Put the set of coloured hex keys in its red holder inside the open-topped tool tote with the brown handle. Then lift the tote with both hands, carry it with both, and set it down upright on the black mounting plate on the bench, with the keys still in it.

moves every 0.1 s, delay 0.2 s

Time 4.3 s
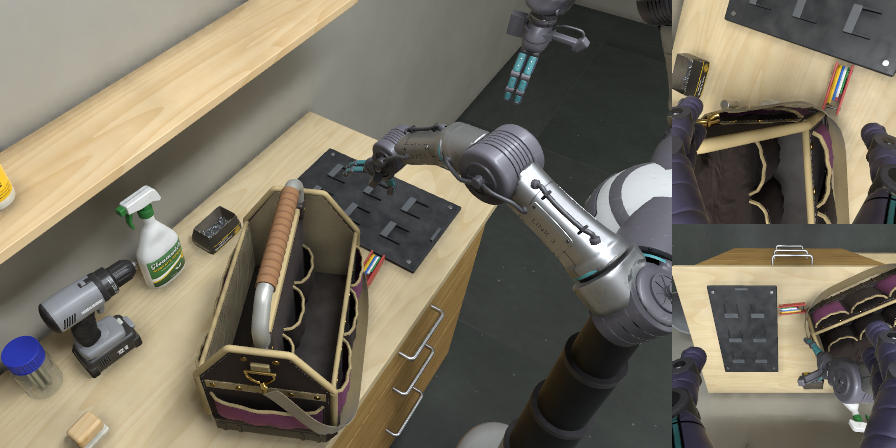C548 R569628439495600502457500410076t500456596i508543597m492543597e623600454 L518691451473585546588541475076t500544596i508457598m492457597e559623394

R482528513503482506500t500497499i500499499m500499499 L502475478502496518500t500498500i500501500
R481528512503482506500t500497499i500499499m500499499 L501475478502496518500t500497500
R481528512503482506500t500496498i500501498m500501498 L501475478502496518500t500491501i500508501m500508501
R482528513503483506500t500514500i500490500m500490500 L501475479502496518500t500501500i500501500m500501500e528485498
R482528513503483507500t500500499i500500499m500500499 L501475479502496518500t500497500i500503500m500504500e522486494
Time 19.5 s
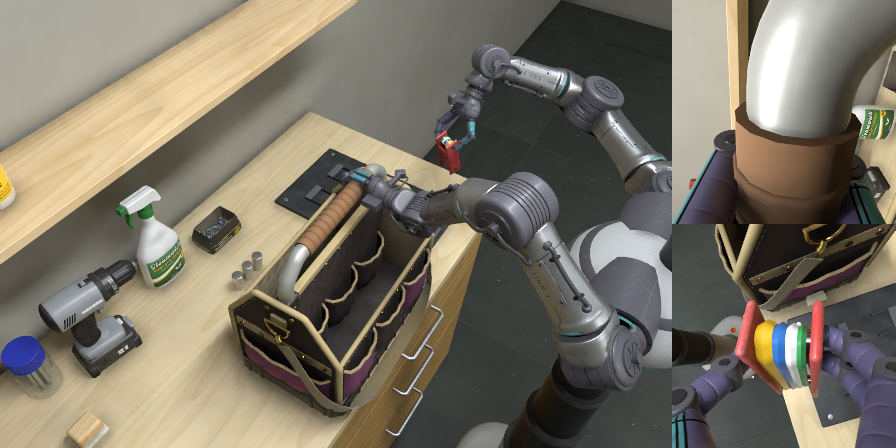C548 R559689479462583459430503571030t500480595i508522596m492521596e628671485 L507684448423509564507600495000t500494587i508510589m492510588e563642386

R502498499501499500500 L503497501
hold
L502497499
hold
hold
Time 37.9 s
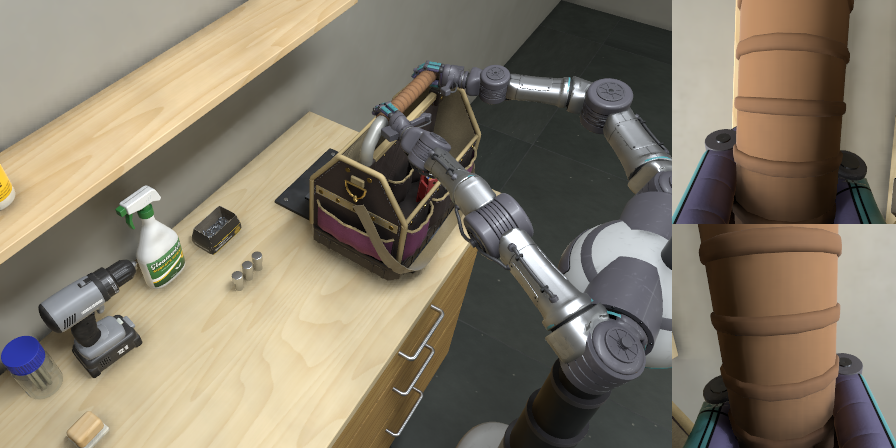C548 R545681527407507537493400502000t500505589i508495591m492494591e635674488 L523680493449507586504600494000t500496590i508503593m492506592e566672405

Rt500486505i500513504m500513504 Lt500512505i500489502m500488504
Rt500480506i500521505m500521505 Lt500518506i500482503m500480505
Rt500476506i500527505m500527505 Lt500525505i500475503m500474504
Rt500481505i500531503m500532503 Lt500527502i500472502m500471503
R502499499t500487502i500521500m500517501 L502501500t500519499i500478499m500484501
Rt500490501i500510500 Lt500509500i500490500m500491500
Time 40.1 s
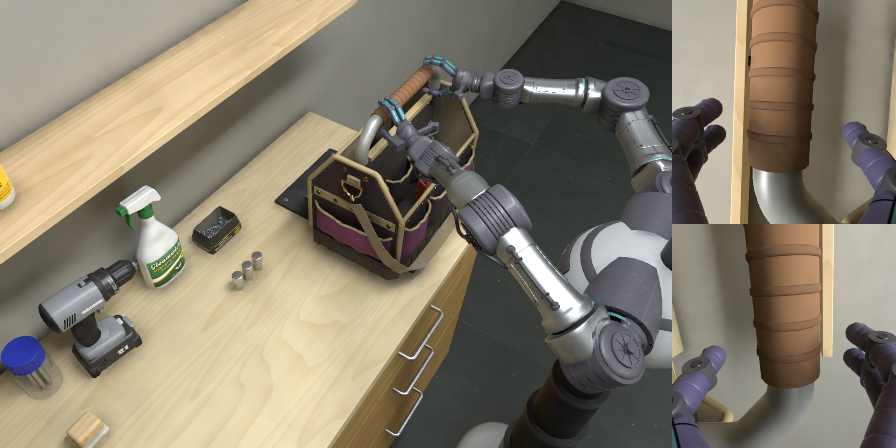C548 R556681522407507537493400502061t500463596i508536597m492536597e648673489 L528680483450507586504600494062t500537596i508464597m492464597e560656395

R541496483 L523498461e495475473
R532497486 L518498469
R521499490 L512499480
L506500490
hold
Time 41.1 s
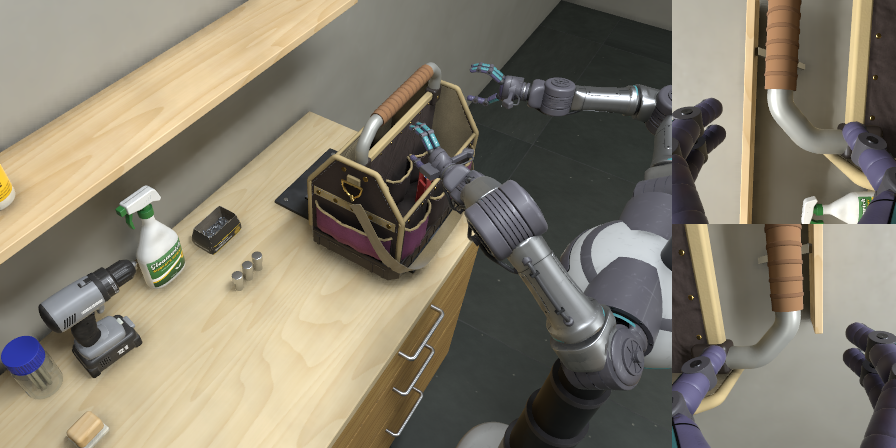C548 R575679515407507537493400502061t500463596i508536597m492536597e668675484 L539679465450508586504600494062t500537596i508464597m492464597e558643383

hold
L499500500
hold
hold
hold
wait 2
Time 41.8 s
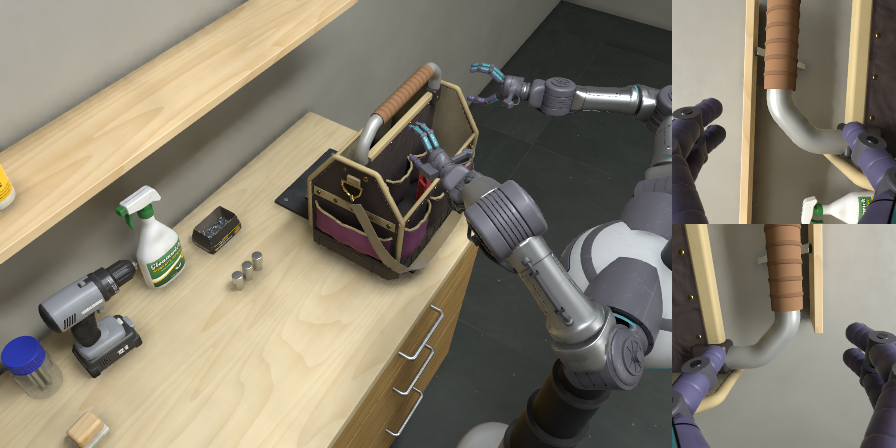C548 R575679515407507537493400502061t500463596i508536597m492536597e668675484 L539679465450508586504600494062t500537596i508464597m492464597e558644383

hold
hold
hold
hold
hold
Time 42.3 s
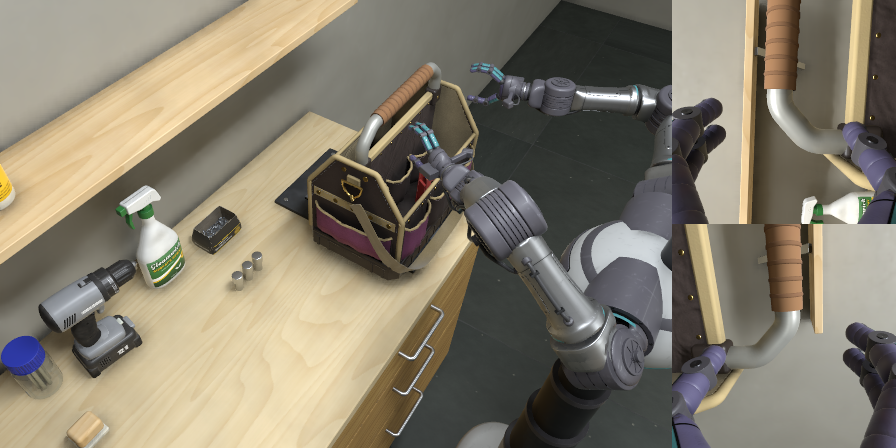C548 R575679515407507537493400502061t500463596i508536597m492536597e668675484 L539679465450508586504600494062t500537596i508464597m492464597e558644383

done
